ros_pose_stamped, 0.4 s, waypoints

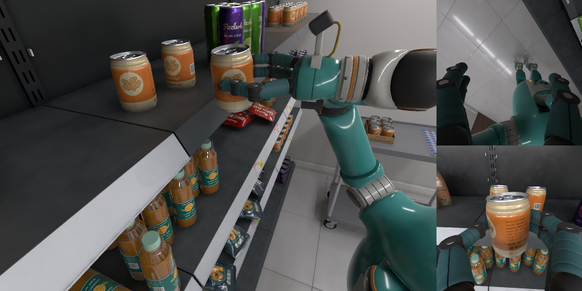R 436 -231 464, 73 -68 -4, -68 -73 7, 59, tips 0 -39 145, 12 37 146, -12 37 146. L 382 242 145, 0 0 -100, 0 -100 0, 126, tips 0 75 145, 12 -74 147, -12 -74 147. Camera 588 118 578, -26 -80 -54, -94 34 -5
right_pose: {position: {x: 0.4360, y: -0.2314, z: 0.4639}, orientation: {x: 0.682, y: -0.239, z: 0.634, w: 0.276}}
right_gripper: {position: 0.0587}
right_thumb: {thumb_x: 0.0000, thumb_y: -0.0386, thumb_z: 0.1453}
right_index: {index_x: 0.0115, index_y: 0.0371, index_z: 0.1464}
right_middle: {middle_x: -0.0115, middle_y: 0.0372, middle_z: 0.1464}
left_pose: {position: {x: 0.3815, y: 0.2415, z: 0.1446}, orientation: {x: -1.000, y: 0.000, z: 0.000, w: 0.001}}
left_gripper: {position: 0.1261}
left_thumb: {thumb_x: 0.0000, thumb_y: 0.0751, thumb_z: 0.1454}
left_index: {index_x: 0.0115, index_y: -0.0741, index_z: 0.1465}
left_middle: {middle_x: -0.0115, middle_y: -0.0741, middle_z: 0.1465}

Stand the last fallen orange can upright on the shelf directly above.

right_pose: {position: {x: 0.4796, y: -0.2919, z: 0.4721}, orientation: {x: 0.649, y: -0.282, z: 0.649, w: 0.280}}
right_gripper: {position: 0.0437}
right_thumb: {thumb_x: 0.0000, thumb_y: -0.0130, thumb_z: 0.1393}
right_index: {index_x: 0.0115, index_y: 0.0173, index_z: 0.1425}
right_middle: {middle_x: -0.0115, middle_y: 0.0166, middle_z: 0.1425}
left_pose: {position: {x: 0.3817, y: 0.2412, z: 0.1447}, orientation: {x: -1.000, y: 0.000, z: 0.000, w: 0.000}}
